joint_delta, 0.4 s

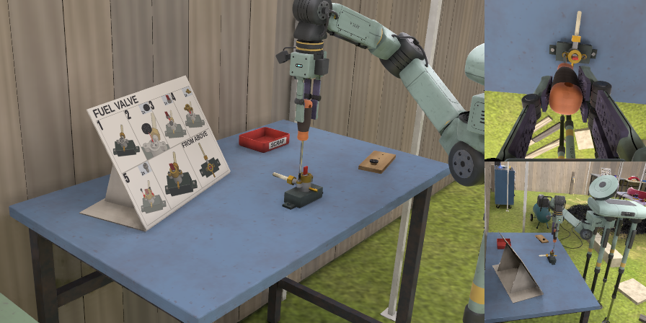R joints 18 121 -65 95 -55 109 77, 554 270 240, 0 0 -100, 22 -97 0, 32. Torso joints 586. Base. Camera -384 1311 631, 70 -63 -35, -66 -75 3

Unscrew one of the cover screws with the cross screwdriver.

R499498501502498500810468 B500500500
